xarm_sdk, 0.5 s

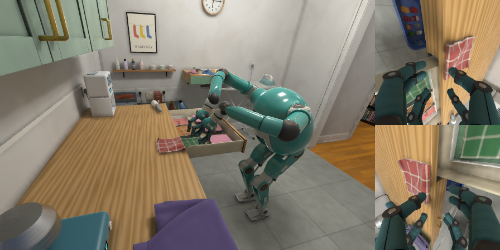R 668 62 940, 57 17 -80, -80 -10 -59, 44, tips 0 -31 145, 12 30 147, -12 30 147. L 669 139 940, 57 -18 -80, 80 -10 59, 44, tips 0 31 146, 12 -30 147, -12 -30 147. Base. Camera 947 925 1433, -24 -86 -44, -97 26 3
right.set_servo_cartesian([668.3, 62.0, 939.7, -143.7, 4.7, -79.4])
right.set_gripper_position(295)
right.move_thumb(0.0, -30.7, 145.2)
right.move_index(11.5, 30.2, 146.9)
right.move_middle(-11.5, 30.0, 146.6)
left.set_servo_cartesian([669.0, 139.5, 939.7, 143.7, 5.0, 79.2])
left.set_gripper_position(296)
left.move_thumb(0.0, 31.0, 145.6)
left.move_index(11.5, -30.1, 146.6)
left.move_middle(-11.5, -29.9, 147.0)
base.move(0.0, 0.0, 0.0)

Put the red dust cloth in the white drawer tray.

right.set_servo_cartesian([716.5, 56.1, 927.7, -144.6, 4.7, -80.0])
right.set_gripper_position(296)
right.move_thumb(0.0, -30.9, 145.2)
right.move_index(11.5, 30.3, 146.9)
right.move_middle(-11.5, 30.2, 146.5)
left.set_servo_cartesian([716.5, 134.4, 928.0, 144.9, 5.1, 79.2])
left.set_gripper_position(297)
left.move_thumb(0.0, 31.1, 145.6)
left.move_index(11.5, -30.2, 146.5)
left.move_middle(-11.5, -30.0, 146.9)
base.move(0.0, -0.2, 0.0)
